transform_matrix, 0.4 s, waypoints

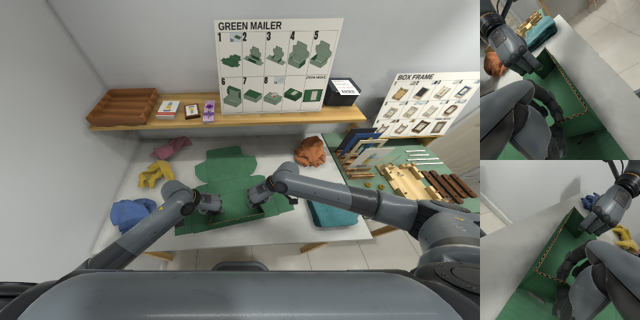R 388 -75 42, 1 -4 -100, -19 98 -4, 0, tips 16 38 107, 24 52 108, 6 45 63, -14 42 56. L 351 111 42, -1 4 -100, -20 98 4, 0, tips 16 -38 106, 24 -52 108, 6 -45 64, -14 -43 56. Base. Head 0 53. Camera 124 0 714, 60 0 -80, 0 -100 0
right matrix: -0.982 -0.191 0.010 0.388 -0.191 0.981 -0.039 -0.075 -0.002 -0.040 -0.999 0.042; gripper: 0.000; thumb: 0.016 0.038 0.107; index: 0.024 0.052 0.108; middle: 0.006 0.045 0.063; ring: -0.014 0.042 0.056
left matrix: -0.980 -0.201 -0.005 0.351 -0.201 0.979 0.042 0.111 -0.003 0.042 -0.999 0.042; gripper: 0.000; thumb: 0.016 -0.038 0.106; index: 0.024 -0.052 0.108; middle: 0.006 -0.045 0.064; ring: -0.014 -0.043 0.056
base: 0.000 0.000 0.000
head: 0.000 0.926

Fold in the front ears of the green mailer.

right matrix: -0.883 -0.469 0.000 0.372 -0.469 0.883 -0.004 -0.058 0.002 -0.003 -1.000 0.042; thumb: 0.018 0.045 0.104; index: 0.023 0.047 0.105; ring: -0.013 0.043 0.056
left matrix: -0.995 0.102 0.002 0.343 0.102 0.995 0.003 0.090 -0.002 0.003 -1.000 0.042; thumb: 0.018 -0.043 0.104; index: 0.024 -0.047 0.105; ring: -0.013 -0.042 0.057
